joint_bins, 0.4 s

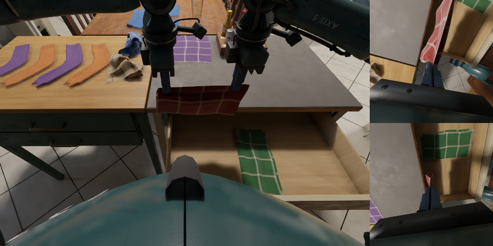R joints 87 35 -76 98 -91 102 -33, 467 -139 883, 1 0 -100, -100 -10 -1, 2. L joints 105 22 -99 93 104 -85 -15, 456 49 884, 0 0 -100, -100 -8 0, 2. Torso joints 258. Base. Head 0 52. Camera 105 0 1179, 62 0 -79, 0 -100 0

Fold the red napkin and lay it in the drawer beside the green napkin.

120 155 130 163 129 125 103 7 132 121 127 158 130 138 184 7 128 128 128 128 128 128
